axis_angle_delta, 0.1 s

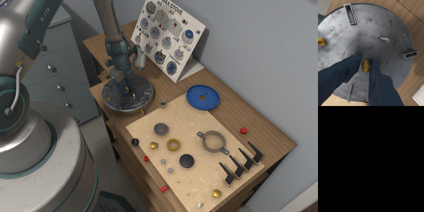R 499 193 60, 10 1 -99, 99 9 10, 23. Camera 70 -460 893, 43 45 -78, 72 -69 -1

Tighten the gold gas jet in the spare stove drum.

position: -0.1 0.0 0.0; rotation: -0.68 -0.64 -0.36 0.1; gripper: 1.5
